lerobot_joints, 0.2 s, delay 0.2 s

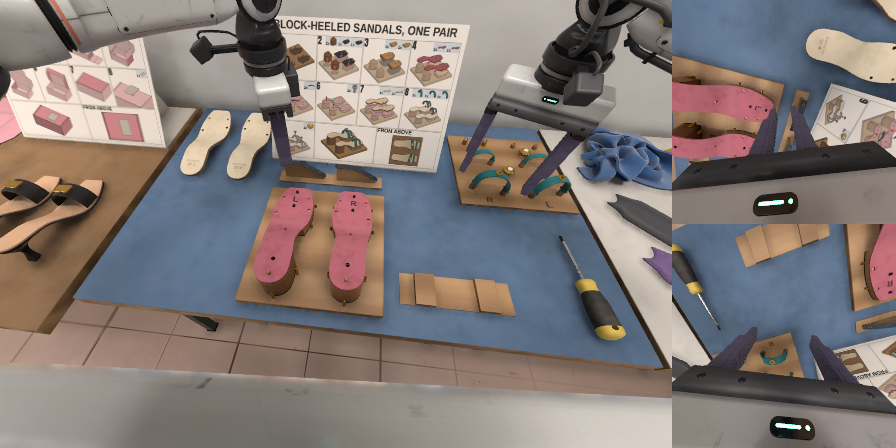R joints 90 48 -79 91 -90 101 -107, 501 -270 128, 0 0 -100, 50 87 0, 98. L joints 102 21 -103 69 103 -86 -24, 561 130 108, 0 0 -100, 94 33 0, 26. Torso joints 354. Head 3 55. Camera 142 4 462, 57 3 -82, 5 -100 0
{"right_j1.pos": 89.6, "right_j2.pos": 47.8, "right_j3.pos": -78.9, "right_j4.pos": 91.3, "right_j5.pos": -90.1, "right_j6.pos": 100.8, "right_j7.pos": -106.8, "right_grip.pos": 76, "left_j1.pos": 101.5, "left_j2.pos": 21.1, "left_j3.pos": -102.6, "left_j4.pos": 69.3, "left_j5.pos": 103.1, "left_j6.pos": -86.1, "left_j7.pos": -24.2, "left_grip.pos": 20, "t1.pos": 353.9, "pan.pos": 2.8, "tilt.pos": 54.9}

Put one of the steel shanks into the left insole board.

{"right_j1.pos": 89.7, "right_j2.pos": 47.8, "right_j3.pos": -78.9, "right_j4.pos": 91.2, "right_j5.pos": -90.0, "right_j6.pos": 101.0, "right_j7.pos": -106.9, "right_grip.pos": 76, "left_j1.pos": 99.8, "left_j2.pos": 16.9, "left_j3.pos": -101.6, "left_j4.pos": 58.5, "left_j5.pos": 102.4, "left_j6.pos": -87.4, "left_j7.pos": -46.0, "left_grip.pos": 20, "t1.pos": 352.5, "pan.pos": 2.8, "tilt.pos": 54.9}
